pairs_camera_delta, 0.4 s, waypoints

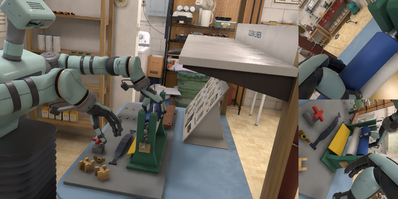R -112 106 749, 37 93 2, 50 -22 84, 45, tips 13 10 104, 18 68 105, 3 68 105. L 13 66 957, -8 94 32, -98 -13 14, 32, tips 13 -16 104, 18 -60 105, 4 -61 105. Base. Camera 504, 8 -95 -30

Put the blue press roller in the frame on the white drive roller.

R: position x=+0 y=+0 z=+0 rotation rx=-0.1 ry=+0.0 rz=+0.0 grip=+1 thumb thumb_x=+0 thumb_y=+0 thumb_z=+0 index index_x=+0 index_y=+0 index_z=+0 middle middle_x=+0 middle_y=+0 middle_z=+0 | L: position x=+1 y=-9 z=-1 grip=-15 thumb thumb_x=+3 thumb_y=-27 thumb_z=-9 index index_x=-1 index_y=+19 index_z=-6 middle middle_x=+0 middle_y=+11 middle_z=-3 | base forward=+0 left=+0 turn_left=+0.0
